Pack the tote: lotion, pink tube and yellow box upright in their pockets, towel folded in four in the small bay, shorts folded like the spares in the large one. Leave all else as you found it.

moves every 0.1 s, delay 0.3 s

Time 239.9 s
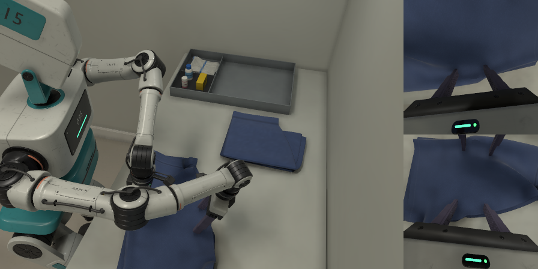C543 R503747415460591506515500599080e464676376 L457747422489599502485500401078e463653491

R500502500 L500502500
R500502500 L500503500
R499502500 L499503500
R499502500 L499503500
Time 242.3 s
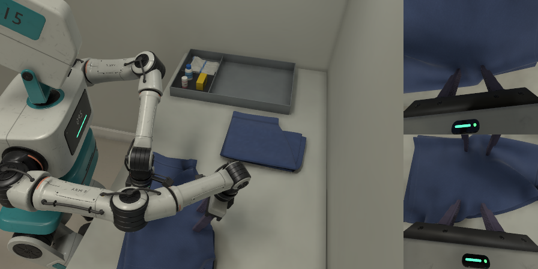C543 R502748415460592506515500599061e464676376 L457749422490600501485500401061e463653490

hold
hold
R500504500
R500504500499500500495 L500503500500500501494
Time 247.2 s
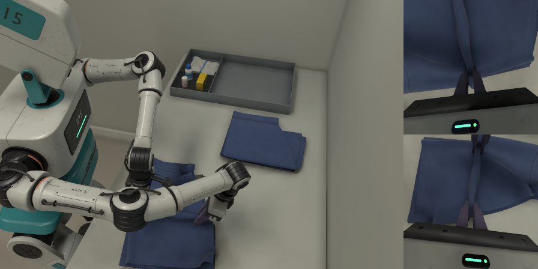C543 R502748415460591506515500599012e464677376 L457749422490600502485500401013e463653490

R500505501500500500495
R500504501500500500495
R500505501500500500495
hold
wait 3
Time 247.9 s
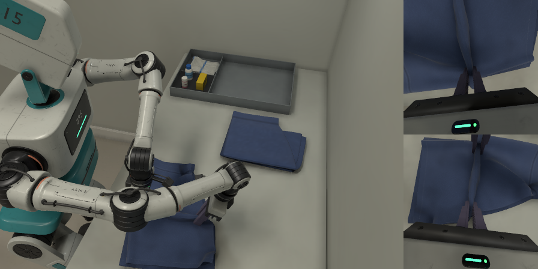C543 R502748415460591506515501599011e464676376 L457749422490600502485500401013e463653490

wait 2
R500499501501500500500 L499497501
R500492502502500500500 L499490501
R500482502502500500500 L500481502501500501500
R500472503502500500500 L500473503502501501500
R500465504502500500500 L500467504502501500500
R501462504503500500500 L501462505503500500500
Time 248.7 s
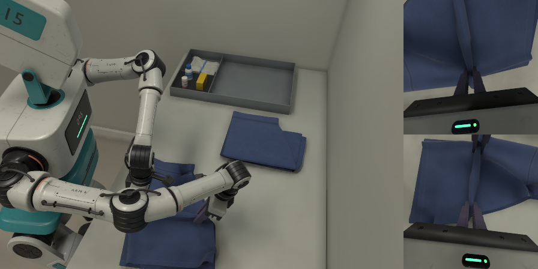C543 R502746415460591507515499599010e463676375 L457746422490599502485500401012e463652491

R501460505504501499500 L501461507504501500500
R501461506504502499500 L502461509504502500500
R501462506504503500500 L503462511505503499500
R502462507504504500500 L503462512505504499500
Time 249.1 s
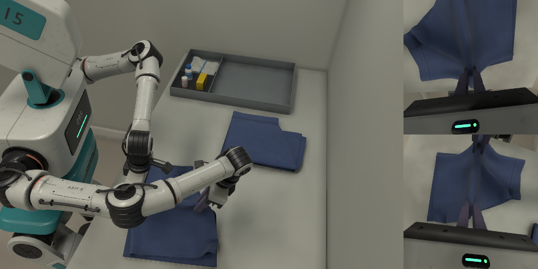C543 R502731417461591511515495599010e463670374 L457731424490599505485504401012e461646493

R502463506505504499500 L503464513505504499500
R502466506506505499500 L504466515506505499500
R502467504506508499500 L506467517506508499500
R503467503506510499500 L508468518506510499500
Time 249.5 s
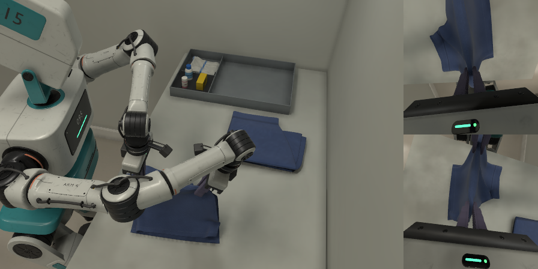C543 R503714420463591518520489597010e462663373 L458714429492599512480510403012e458638495

R504468501506512499500e492487487 L511469520507512498500
R505470500507514498500e491487482 L513471521507514497500
R504473499507515497500 L514473521507515497500e490486505
R504475499506516497500 L515475521506516497500e485481505
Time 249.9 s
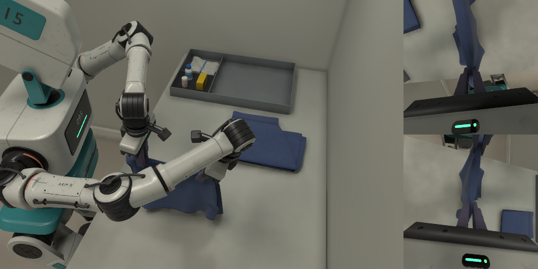C543 R504699421468590531532480593010e460657371 L461700436496598521468519407012e454632496

R503477499505515498500 L515478520505515497490e483479506
R502480499505514498500 L514480518505514497500e484481507
R501482499504514497500 L515483517504514497500e486484507
R501484498504514497500 L515484516504514497500e487486509
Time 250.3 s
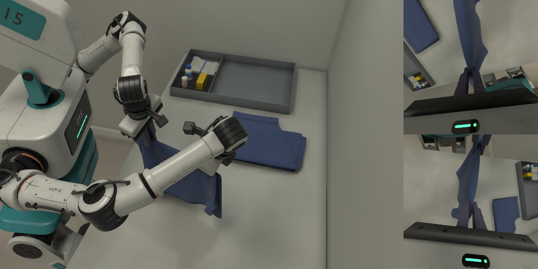C543 R506687421480587545551470581010e455653362 L468688446506595530449529419012e450625499

R500485498504514498500 L516485515503514497500e491490511
R500485498503514498500 L517486514503514497500
R500486499503515497500 L517487514503514497500
R499487499503515497500 L517487513502514497500
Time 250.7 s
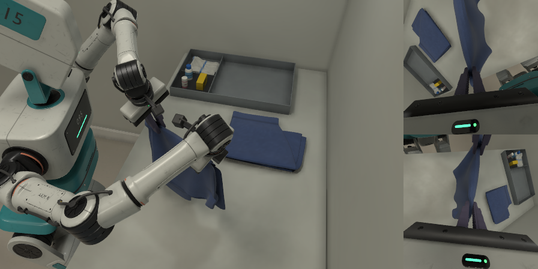C543 R506680420494585553565463566010e450650353 L474680453517593533434536434011e444618503

R498488499502514497500 L517488512502515497500
R499488500502514497500 L518489512502515497500
R499489501502514498500 L519489512502514496500
R498489502502514498500 L519489512502514496500
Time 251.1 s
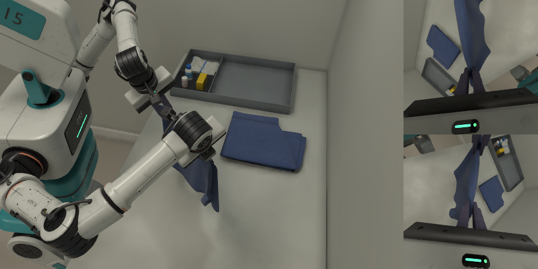C543 R506674420510583555577458549010e443649345 L482675459528591531423540450011e443616509

R498490503501514497500 L519489511501514497500
R499490503501515497500 L520490511501514497500
R499490504501515497500 L521490511501514497500
R498490505501514497500 L521490511501514497500
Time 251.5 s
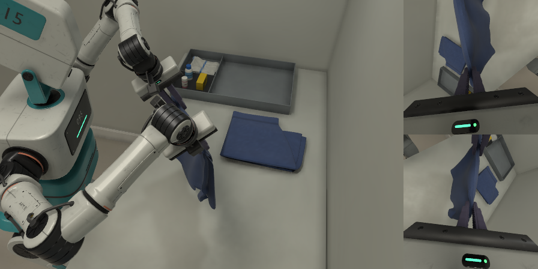C543 R505669421525581553583454530010e438647340 L490670464539588526416546470011e443616517

R498490507500514497500e491485502 L521491511500514496500
R499490508500514497500 L521491511500515496500
R499491509500514497500 L522491510500515497500
R499492509500515497500 L523491509500514497500
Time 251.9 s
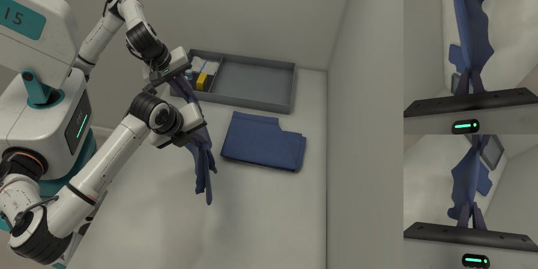C543 R505665423540579547586450511010e433643339 L499666468547586517414549488010e443618526

R500492509500515497500 L523492509500514497500
R499492511500514497500 L522493509500514497500
R499494510500512498500 L519494507499512497500
R500495508500510498500 L515495505499510497500
